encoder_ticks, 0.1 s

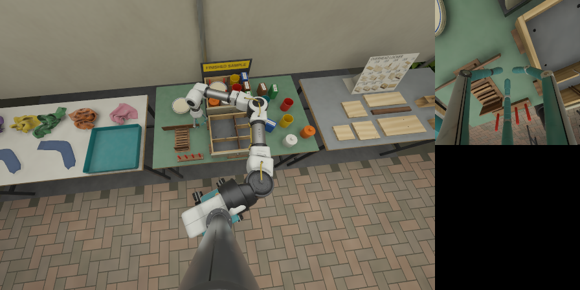R joints 87 37 -93 79 -91 84 30, 590 -142 114, -1 2 -100, -98 -22 1, 26, tips 0 -19 199, 17 10 199, -16 9 199. Torso joints 382. Base. Camera 47 -33 1081, 32 -16 -93, -44 -90 0
3041,2467,986,2949,1012,2999,2385,26,0,-19,199,17,10,199,-16,9,199,382,0,0,2048

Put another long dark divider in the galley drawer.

3040,2341,992,2815,1011,3007,2523,26,0,-19,199,16,10,199,-17,9,199,382,0,0,2048
